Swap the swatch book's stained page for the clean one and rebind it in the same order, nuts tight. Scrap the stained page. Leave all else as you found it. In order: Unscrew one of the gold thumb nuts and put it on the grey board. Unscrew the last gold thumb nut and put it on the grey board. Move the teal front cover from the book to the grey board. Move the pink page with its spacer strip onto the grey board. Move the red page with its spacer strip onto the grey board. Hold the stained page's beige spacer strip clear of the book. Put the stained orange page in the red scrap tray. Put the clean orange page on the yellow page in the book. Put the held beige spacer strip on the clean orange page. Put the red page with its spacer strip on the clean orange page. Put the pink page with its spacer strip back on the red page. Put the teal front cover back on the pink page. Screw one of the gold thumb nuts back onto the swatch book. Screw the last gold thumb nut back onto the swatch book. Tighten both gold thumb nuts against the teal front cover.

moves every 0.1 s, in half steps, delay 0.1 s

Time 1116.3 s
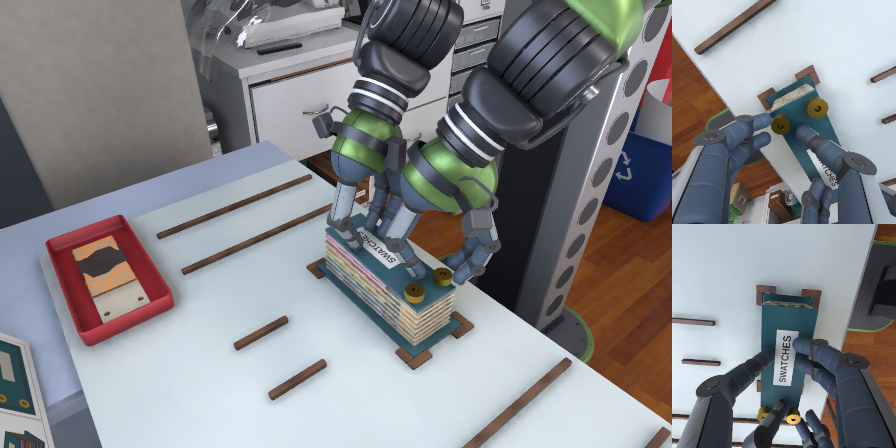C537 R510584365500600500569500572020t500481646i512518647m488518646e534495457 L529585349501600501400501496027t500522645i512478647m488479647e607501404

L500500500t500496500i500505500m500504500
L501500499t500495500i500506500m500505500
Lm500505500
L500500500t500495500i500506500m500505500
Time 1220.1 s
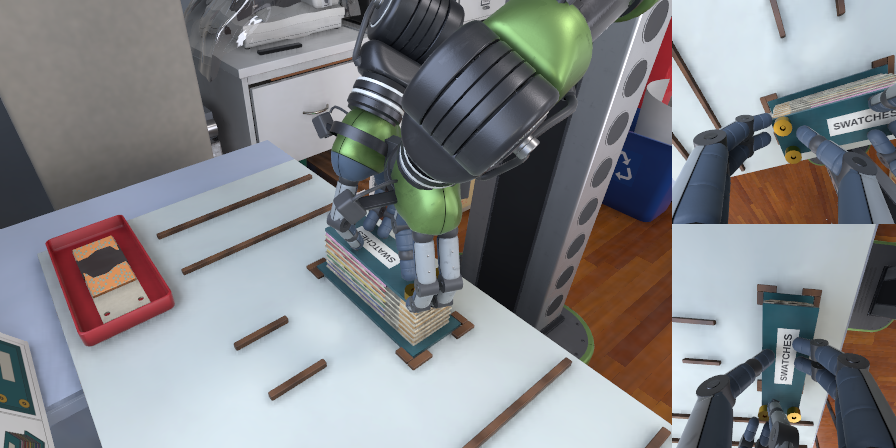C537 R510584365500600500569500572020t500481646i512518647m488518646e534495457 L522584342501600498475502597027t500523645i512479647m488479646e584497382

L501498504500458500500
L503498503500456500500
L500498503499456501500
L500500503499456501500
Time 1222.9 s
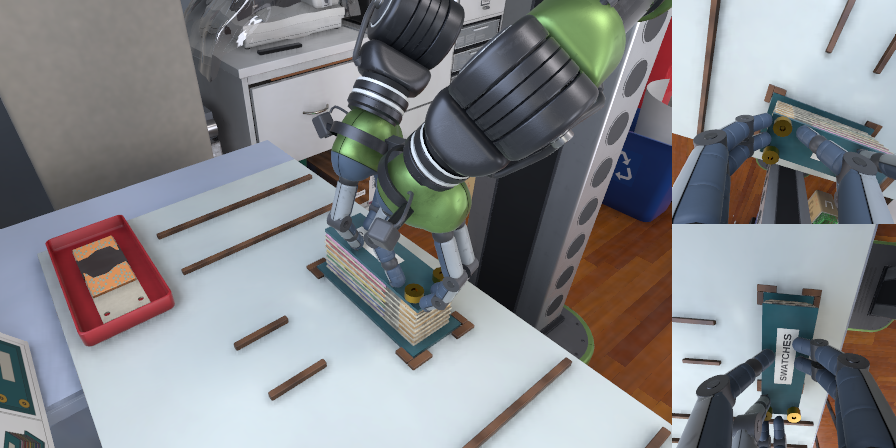C537 R510584365500600500569500572020t500481646i512518647m488518646e534495457 L521585342501600499422502563027t500523645i512479647m488479646e593500390

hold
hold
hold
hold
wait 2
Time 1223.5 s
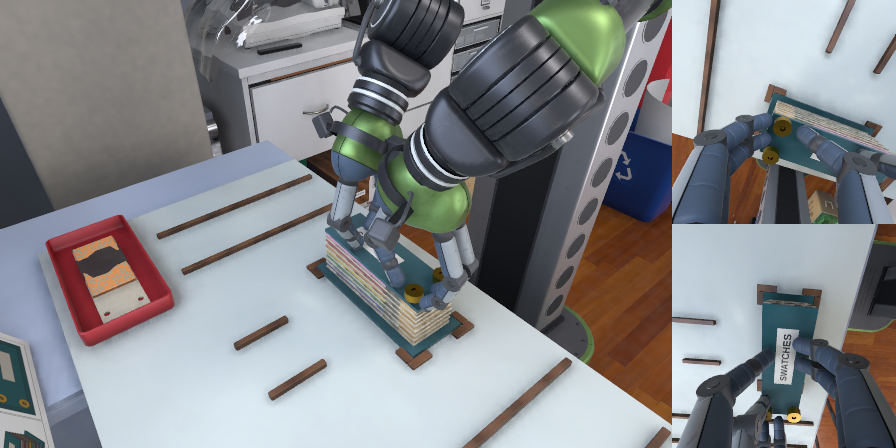C537 R510584365500600500569500572020t500481646i512518647m488518646e534495457 L521585342501600499422502563027t500523645i512479647m488479646e593500390

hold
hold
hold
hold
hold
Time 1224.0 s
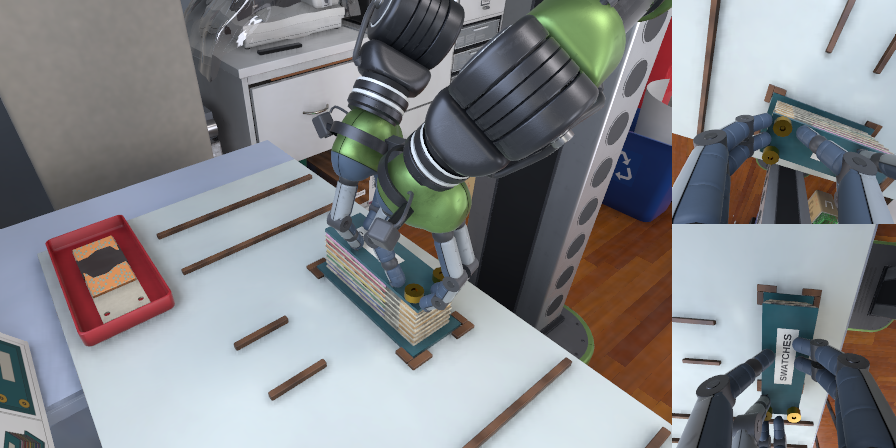C537 R510584365500600500569500572020t500481646i512518647m488518646e534495457 L521585342501600499422502563027t500523645i512479647m488479646e593500390

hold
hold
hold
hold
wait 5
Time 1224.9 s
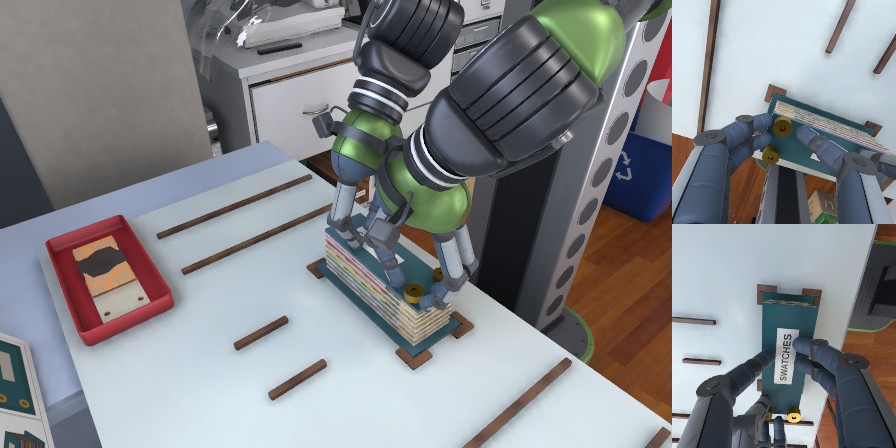C537 R510584365500600500569500572020t500481646i512518647m488518646e534495457 L521585342501600499422502563027t500523645i512479647m488479646e593500390

Lt500499500i500502500m500501500
Lt500496500i500505500m500504500
hold
Lt500496500i500505500m500504500
Lt500496500i500505500m500504500
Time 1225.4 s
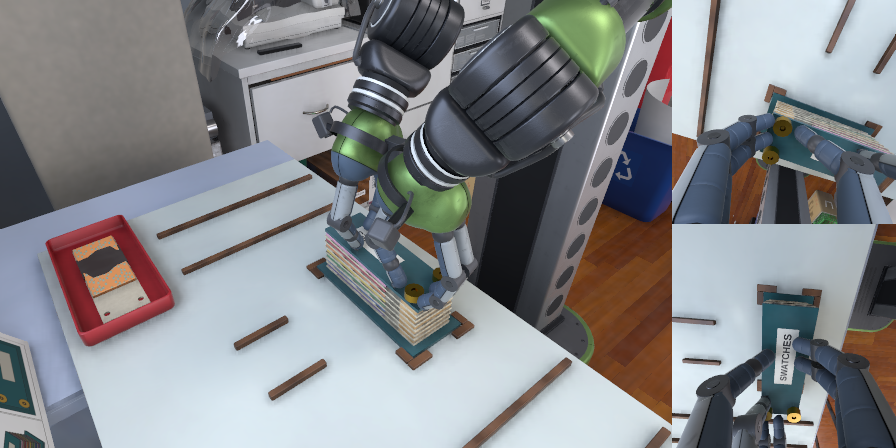C537 R510584365500600500569500572020t500481646i512518647m488518646e534495457 L521585342501600499422502563021t500520645i512482647m488481646e593500390

Lt500496500i500500499m500504500
Lt500496500i500500499m500504500
Lt500495500m500504500
Lt500501500m500504500
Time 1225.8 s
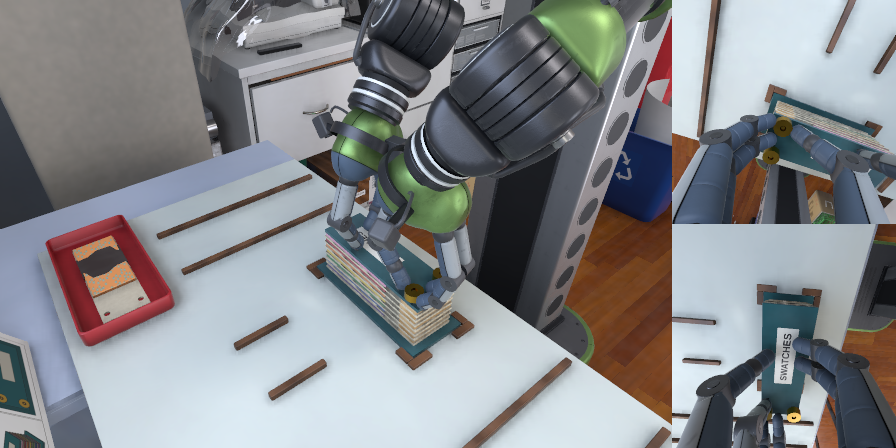C537 R510584365500600500569500572020t500481646i512518647m488518646e534495457 L521585342501600499422502563014t500516645i512483646m488486646e593500390

Lt500498499i500502500m500501500
Lt500494498i500506499m500503499
Lt500491497i500507498m500505498
Lt500494498i500505499m500502499
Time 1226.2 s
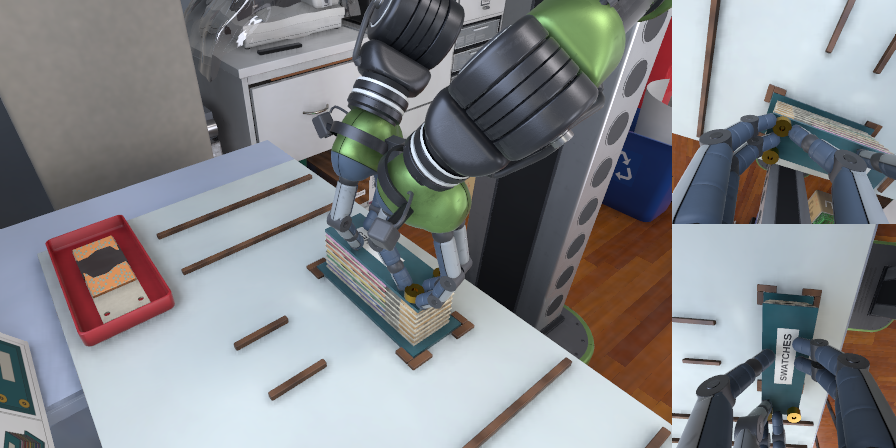C537 R510584365500600500569500572020t500481646i512518647m488518646e534495457 L521585342501600499422502563009t500513645i512484646m488490646e593500390

Lm500501499
Li500505498
Li500506498m500501500
hold
Lt500494498
Li500507498m500501500
Lt500490496i500510497m500505498
Lt500486494i500513495m500507497
L503498503500510500500
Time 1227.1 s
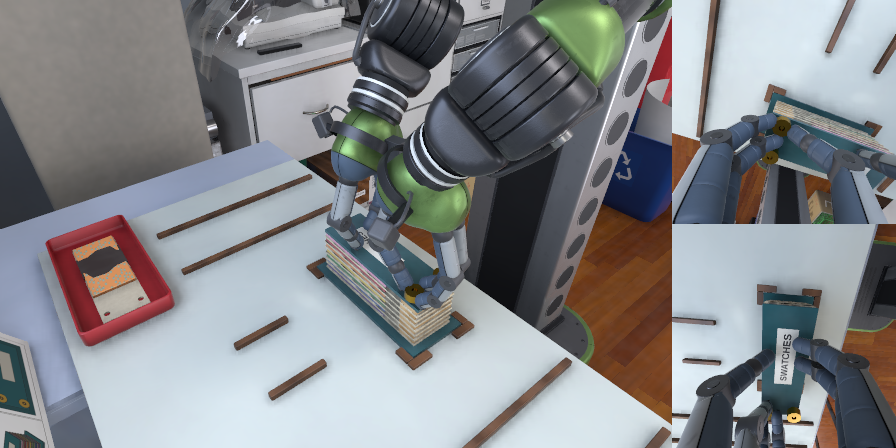C537 R510584365500600500569500572020t500481646i512518647m488518646e534495457 L521585343501600499422502563006t500512645i512484646m488494644e593500390

L504498501500522500500t500485493i500515494
L504498501500532500500t500484492i500517493
L503498500500536500500t500482491i500518492m500504498
L503498500500538500500t500481490i500520492m500504498
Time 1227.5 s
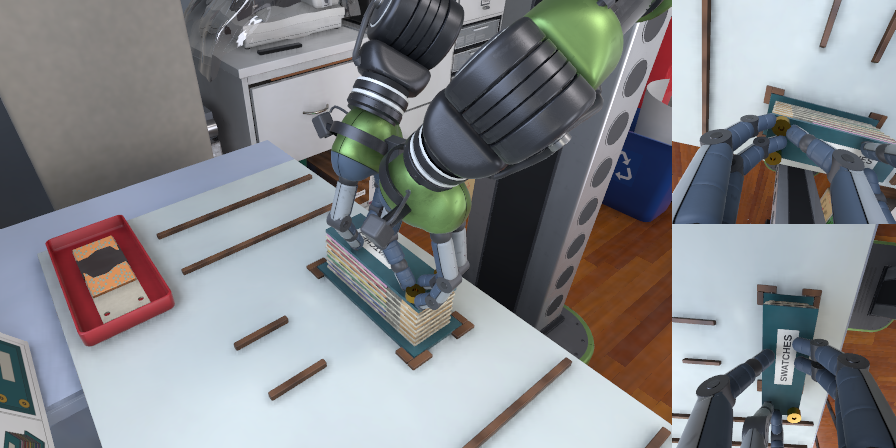C537 R510584365500600500569500572020t500481646i512518647m488518646e534495457 L522585343501600498431502573004t500511644i512483647m488497643e591500389

L503498500500538500500
L503498500500530500500
Lt500482491m500501500
hold
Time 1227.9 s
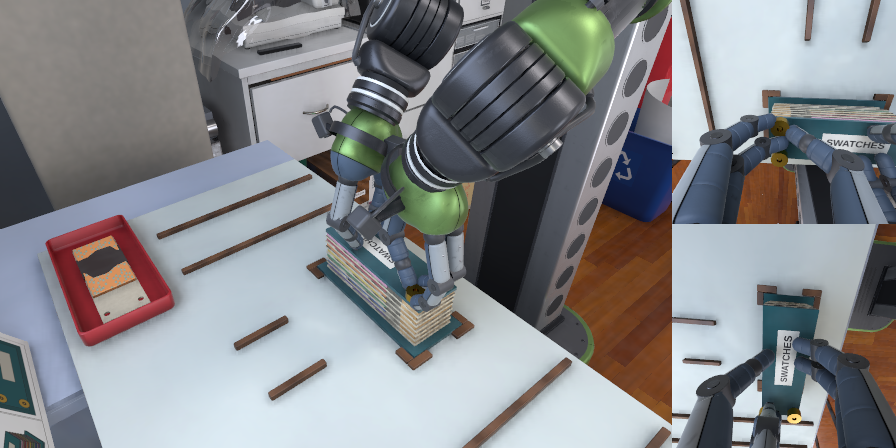C537 R510584365500600500569500572020t500481646i512518647m488518646e534495457 L522585342500600498447502585002t500510644i512483647m488499642e589499386

hold
L501498501500500500500
hold
Li500521491m500499501
hold
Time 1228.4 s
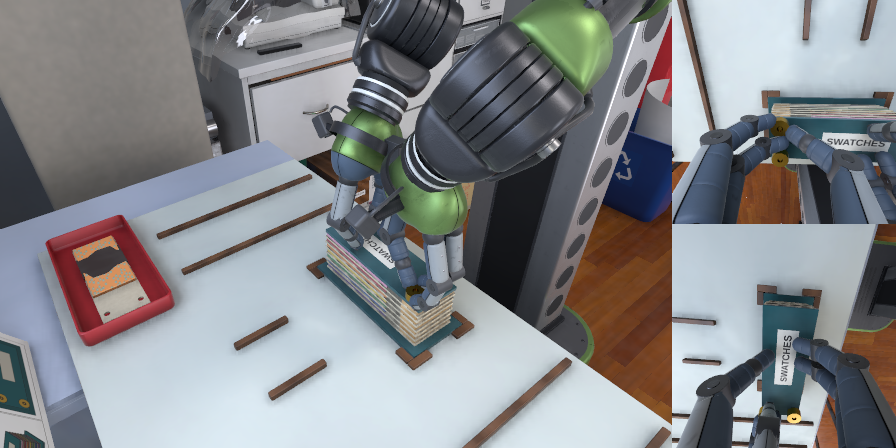C537 R510584365500600500569500572020t500481646i512518647m488518646e534495457 L521585343500600498448502586002t500510644i512483647m488499642e588499386

hold
Lt500491496i500511496
Lt500501500i500500501m500501500
Lt500502500i500499500m500498500
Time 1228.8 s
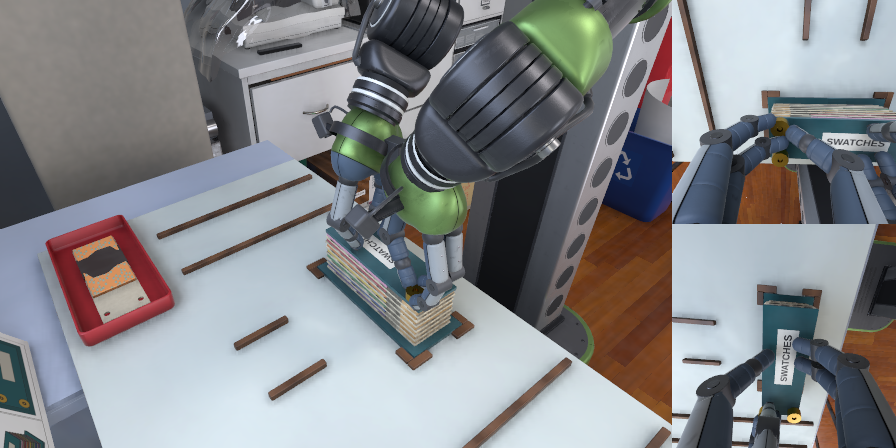C537 R510584365500600500569500572020t500481646i512518647m488518646e534495457 L521585343500600498448502586003t500511644i512483647m488499642e588499386

Lt500502500i500497500m500497500
Lt500502499i500496499m500495500
Lt500506500i500494499m500487502
Lt500507500m500482504
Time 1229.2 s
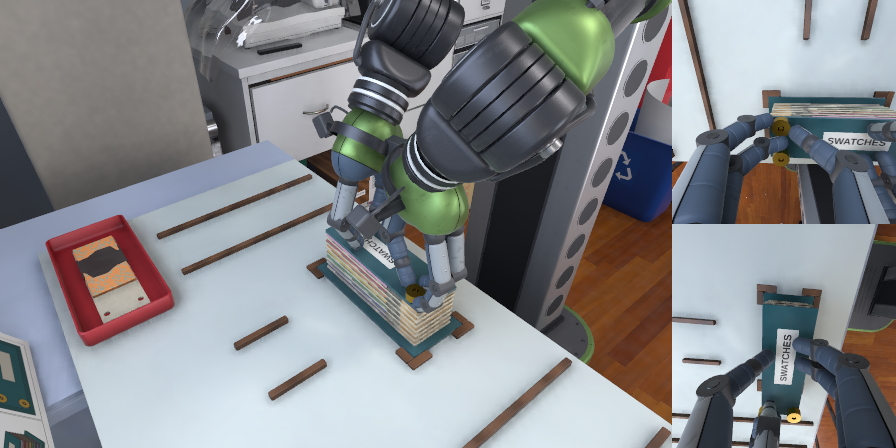C537 R510584365500600500569500572020t500481646i512518647m488518646e534495457 L522585342500600498448502586009t500514644i512479647m488497641e588499386

Lt500506501i500499500m500479505
Lt500503501i500503500m500482504
Lm500495502
Lm500502500
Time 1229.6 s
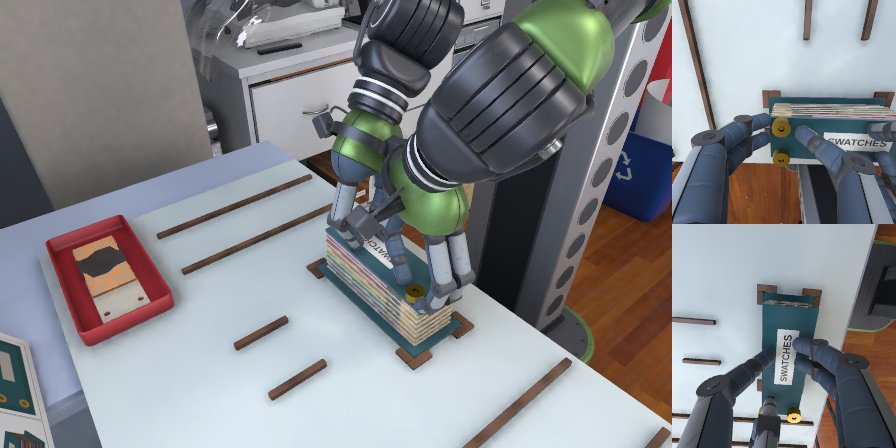C537 R510584365500600500569500572020t500481646i512518647m488518646e534495457 L522585342500600498448502586027t500521645i512478646m488476646e588499386

R500500503 L503496503m500505500
L503494503500492500500
R500502503 L501494501500478500500
L499496501500466500500
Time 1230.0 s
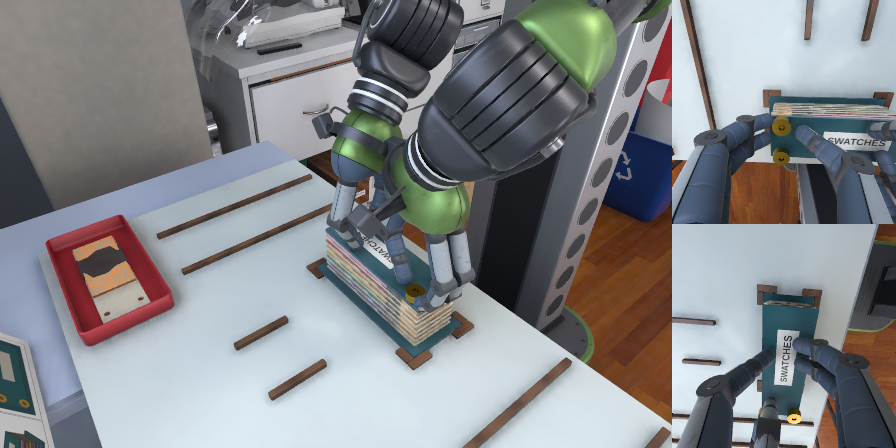C537 R510584365500600500569500572020t500481646i512518647m488518646e534495457 L522584342501600499446502584024t500521645i512480646m488480647e589499386

R500502503 L497498500500460500500
R500502503 L497500500500458500500
R500502503 L497498500500458500500
R500502503 L497498500500458500500
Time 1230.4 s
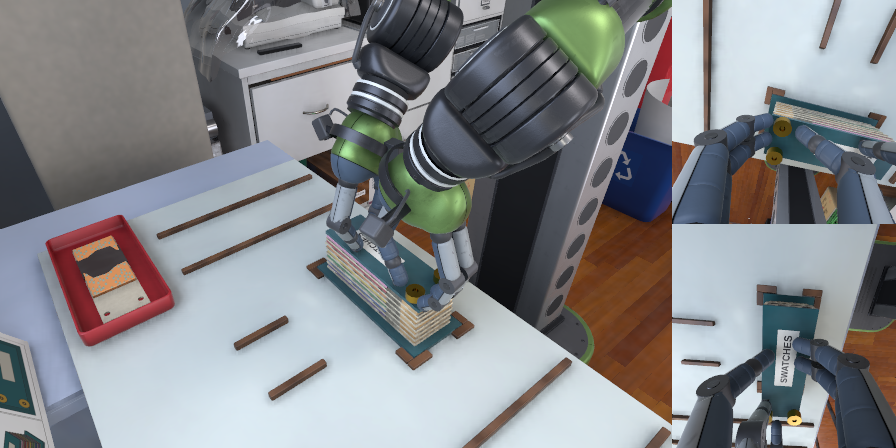C537 R510584365500600500569500572020t500481646i512518647m488518646e534495457 L521584342501600499427502569024t500521645i512480646m488480647e591500388

R500502503 L497498500500458500500
L497500500499466501500
R500502503 L497502500
hold
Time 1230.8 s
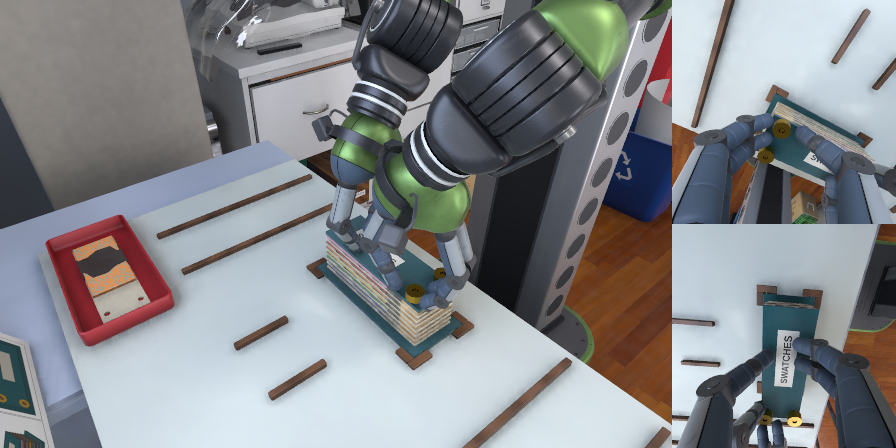C537 R510585365500600500569500572020t500481646i512518647m488518646e534495457 L521584341501600499413501550024t500521645i512480646m488480647e593500390

R501502501 L500502503499498499500
hold
hold
hold
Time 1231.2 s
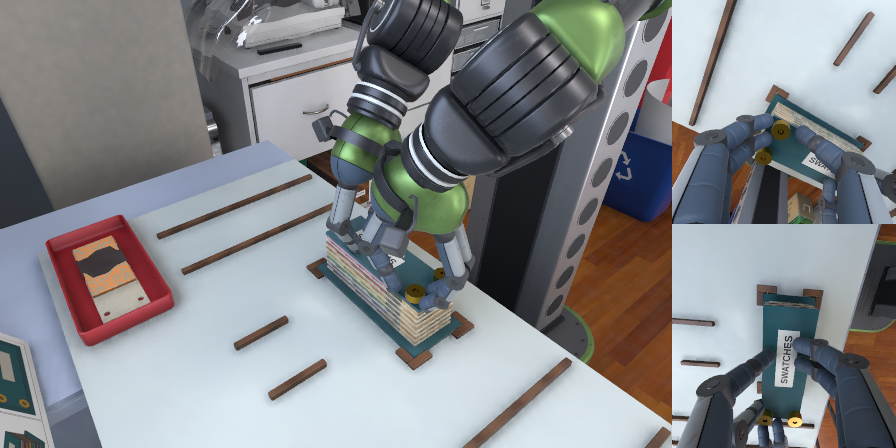C537 R510585365500600500569500572019t500481646i512518647m488518646e534495456 L521585342502600499412502548024t500521645i512480646m488480647e594500391

hold
hold
L501498501
hold
hold
L501498501
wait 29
Lt500495500i500504500m500505500
Li500509500
Lt500495500i500504500m500505500
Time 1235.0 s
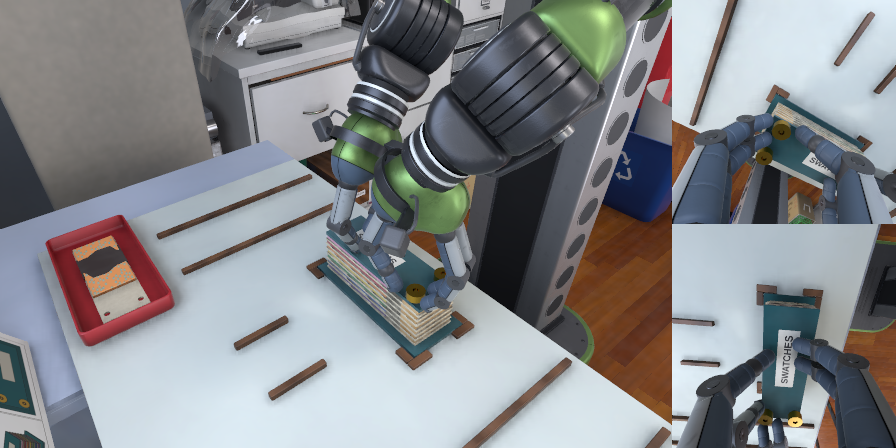C537 R510585365500600500569500572019t500481646i512518647m488518646e534495456 L521585341502600499413502548023t500520645i512480646m488481647e594500391

Lt500495500i500504500m500505500
Lt500499500i500501500m500501500
Lt500496499i500504499m500504499
Lt500497500i500504500
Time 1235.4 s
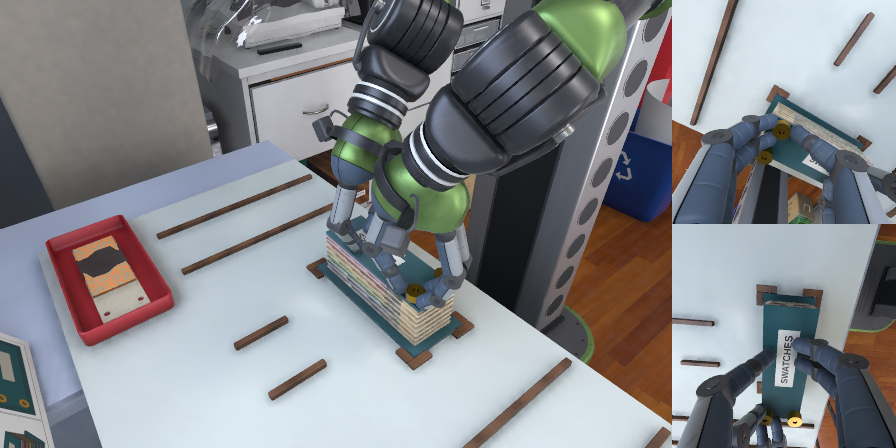C537 R510585365500600500569500572019t500481646i512517647m488518646e534495456 L521584341502600499412502548013t500515646i512485647m488485647e594500391

Lt500497499i500502499
Lt500494498i500504499m500504499
Lt500498499i500502499m500501500
Ri500501500 Lt500495498i500505499m500502499
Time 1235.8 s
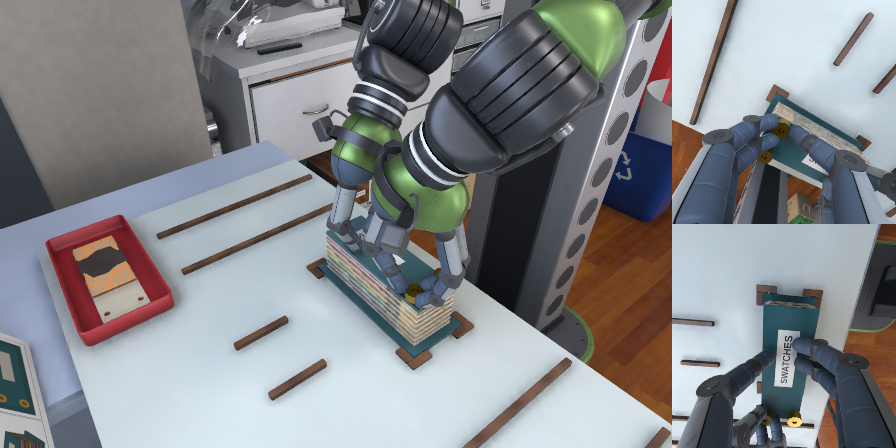C537 R510585365500600500569500572019t500481646i512517647m488518646e534495456 L521584342502600499412502548009t500514645i512486646m488488646e594500391

Lt500495499m500503499
Lt500495499
hold
hold
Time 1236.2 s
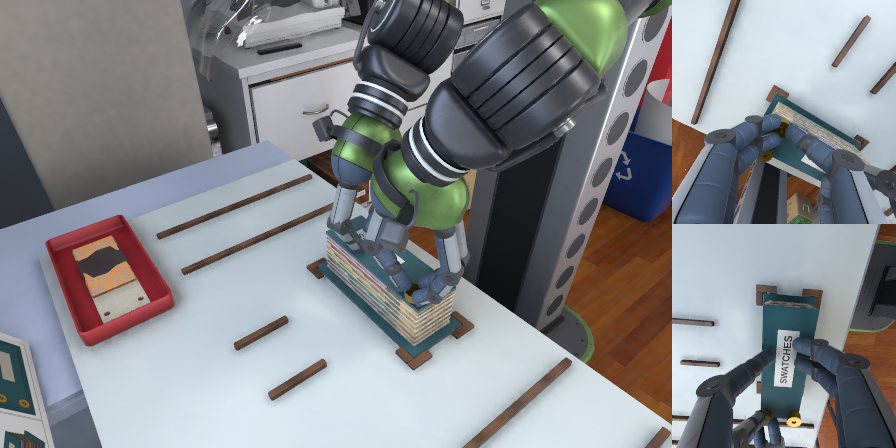C537 R510585365500600500569501572020t500481646i512518646m488518646e534495456 L521583341502600499412502548003t500509643i512488646m488490646e594500391

hold
L503508503500502500500
Li500503499
hold
R500498503 Lt500501501i500501500m500501500
R500496503 L504504501t500507502i500496501m500495500
R500492503 Lt500512502i500491501m500491500
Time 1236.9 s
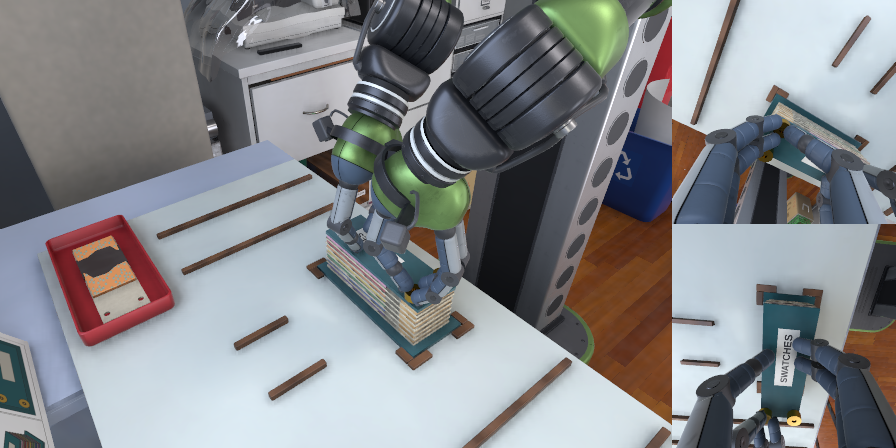C537 R510585365500600500569500572020t500481646i512518646m488518646e534495456 L521583341501600499412502548003t500509643i512489645m488489646e594500391

R501488501 L503502503t500512502i500490501m500490501
R501486501
R501486501
Lt500502500m500498500
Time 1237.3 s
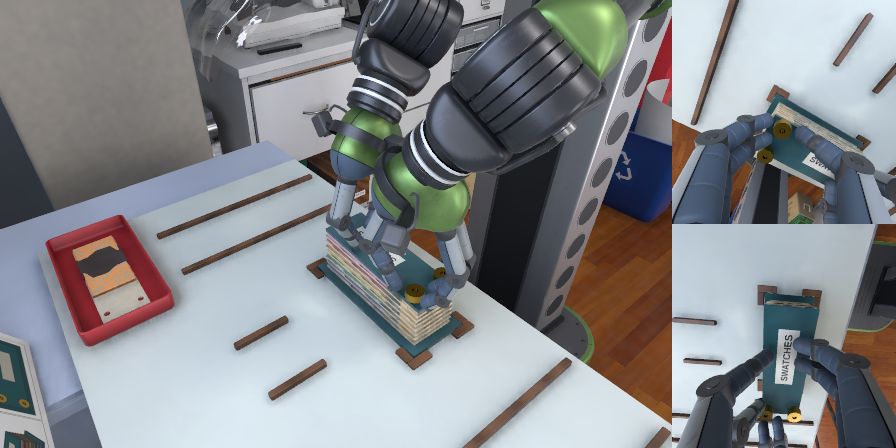C537 R510583365500600500569500572020t500481646i512518646m488518646e534495457 L521584341502600499413502549025t500521646i512479647m488480647e594500391

R500494503
hold
hold
L501498501500502500500
R501498501 L504498504500510500500
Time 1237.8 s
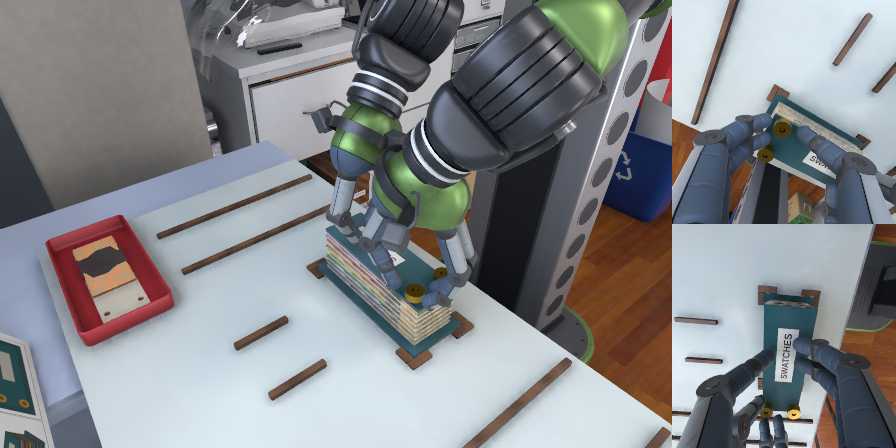C537 R510582365500600500569500572020t500481646i512518646m488518646e534495458 L521584341502600499413502549027t500523645i512478647m488478647e594500391

L506498506500518500500
L507498507500524500500
L507500507500526500500
L506502506500518500500
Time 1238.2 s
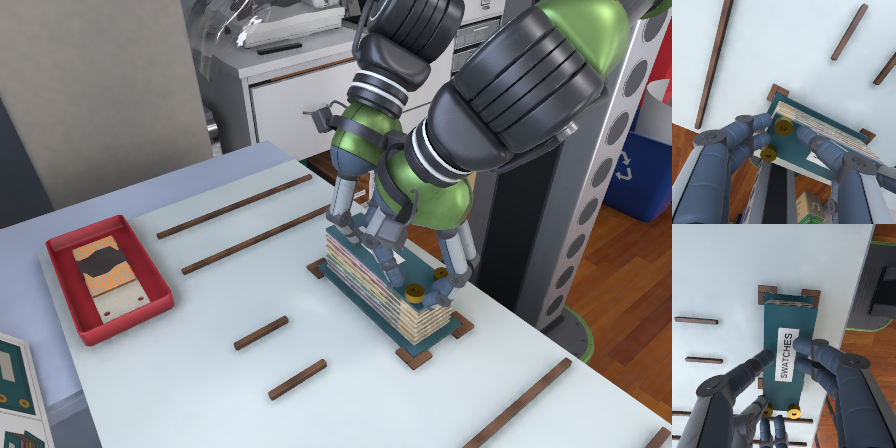C537 R510582365500600500569500572020t500481646i512518646m488518646e534495458 L522584342502600499417502556027t500523645i512478647m488478647e594500391

L504506504500510500500
hold
hold
hold
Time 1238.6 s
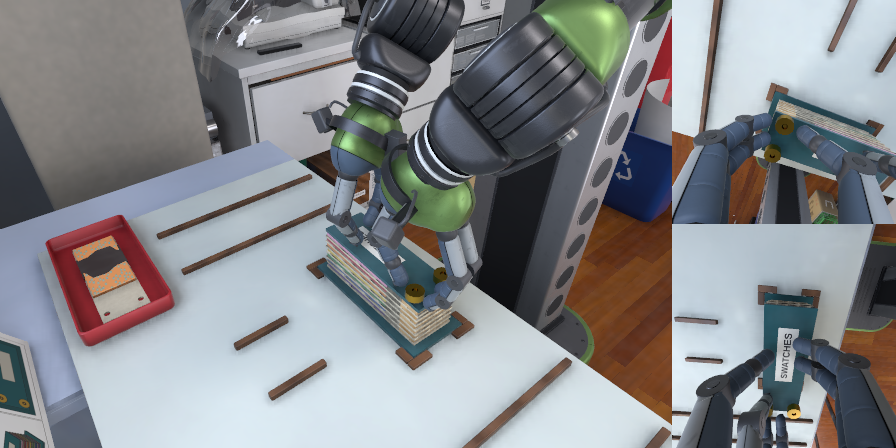C537 R510582365500600500569500572020t500481646i512518646m488518646e534495458 L522585342501600499422502563027t500523645i512478647m488478647e593500390

L499498501
hold
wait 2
L499500501
hold
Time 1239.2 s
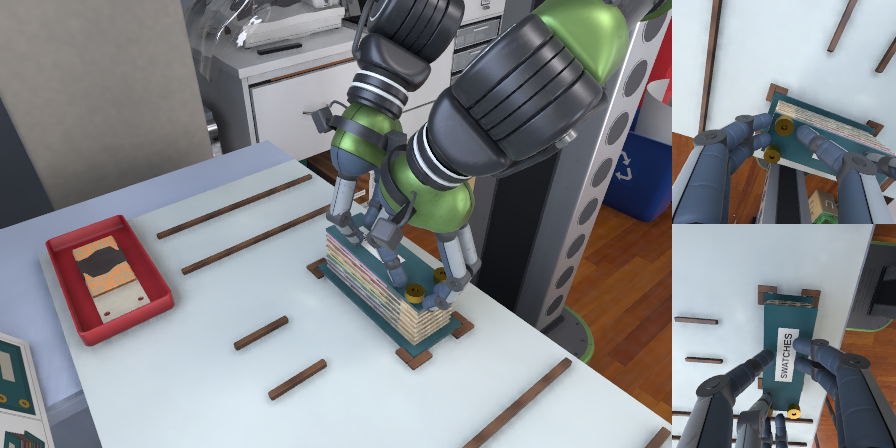C537 R510582365500600500569500572020t500481646i512518646m488518646e534495458 L522585342501600499422502563027t500523645i512478647m488478647e593500390

L499498501
L499498501
hold
hold
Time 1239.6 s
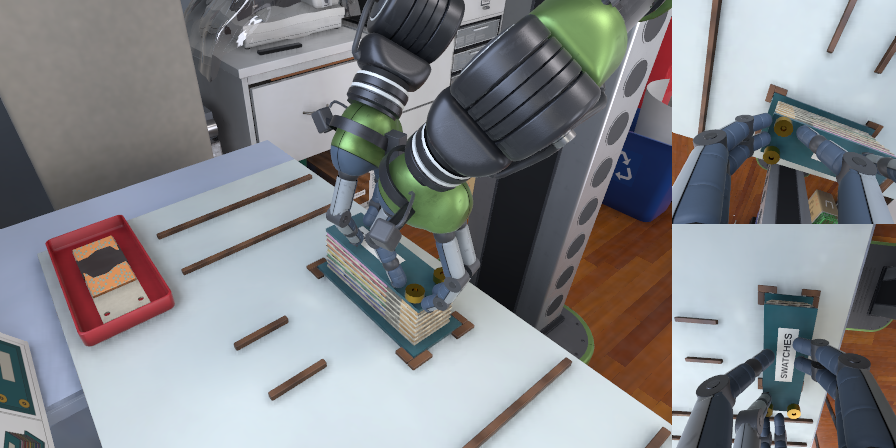C537 R510582365500600500569500572020t500481646i512518646m488518646e534495458 L522585342501600499422502563027t500523645i512478647m488478647e593500390

hold
hold
Lt500493501i500506501
Li500509499
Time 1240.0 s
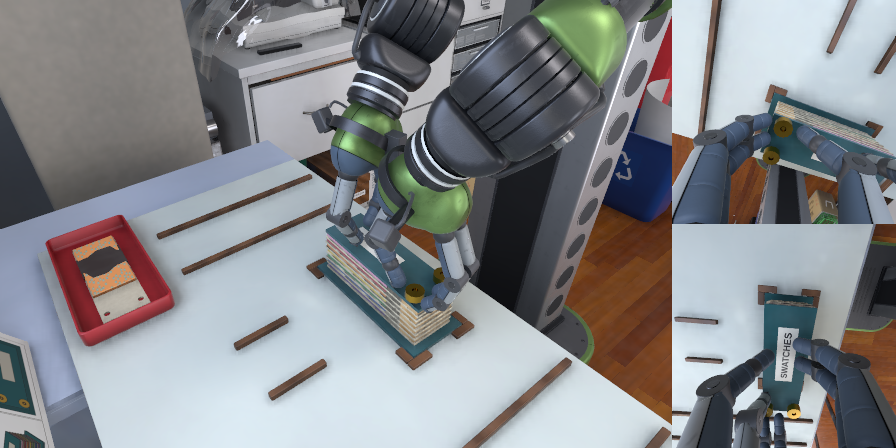C537 R510582365500600500569500572020t500481646i512518646m488518646e534495458 L522585342501600499422502563027t500523645i512478647m488478647e592500390

Lt500492501i500509499
Lt500491499i500510497
Lt500492499i500510497
Lt500489497i500511496
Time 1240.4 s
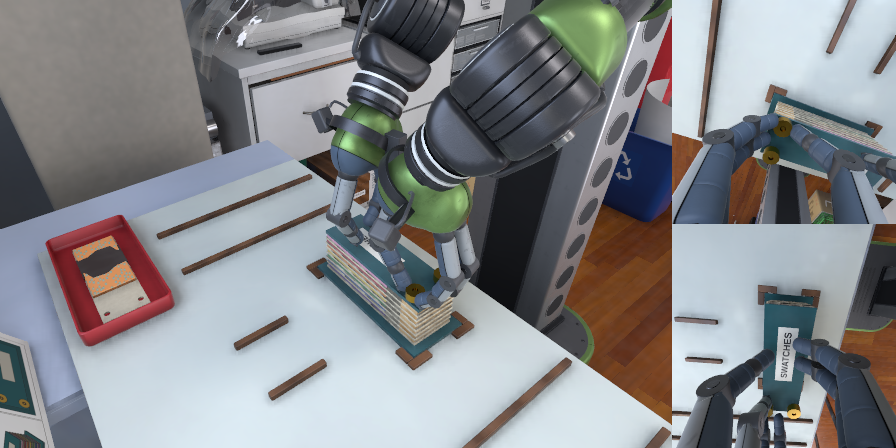C537 R510582365500600500569500572020t500481646i512518646m488518646e534495458 L522585342501600499422502563014t500514646i512487646m488478647e592500390

Lt500489497i500511496
Lt500488496i500511495
Lt500488496
Lt500491496i500510495
